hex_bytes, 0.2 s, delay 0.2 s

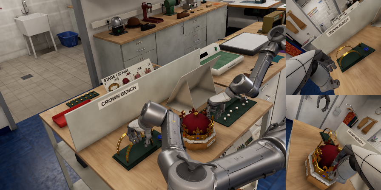R 291 803 1073, -15 99 1, -99 -15 6, 6, tips 16 35 134, 17 67 135, 7 47 76, -11 43 69. L -80 696 800, 0 100 0, 67 0 -74, 34, tips 14 -26 134, 25 -75 135, 7 -75 135, -11 -76 131. Base. Camera 1797, -6 50 86, 99 11 0

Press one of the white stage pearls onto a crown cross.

8047F87FC800800800F368008008008008008008017FE80F800803813800800800800800800AC3800800800800800800800800800800800800800800800
